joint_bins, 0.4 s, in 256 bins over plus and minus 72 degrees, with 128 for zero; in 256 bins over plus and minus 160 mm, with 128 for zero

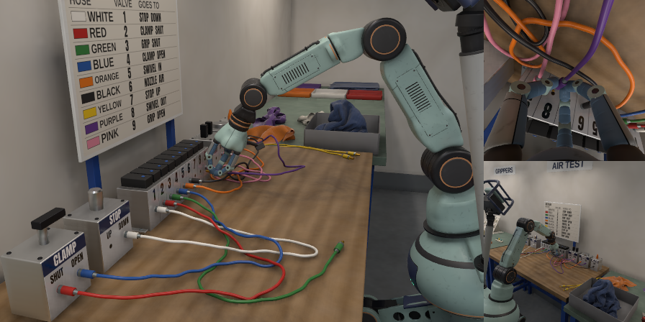R joints -9 12 94 -9 34 -76, 596 76 52, 45 1 -89, -3 100 0, 5, tips 0 -18 145, 5 5 145, -5 4 145. Torso joints 73. Base. Camera 181 1199 461, 27 -91 -30, -96 -28 -1

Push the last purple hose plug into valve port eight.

128 130 126 129 126 126 23 128 128 128 128 128 128 128 128 128 128 128 128 128
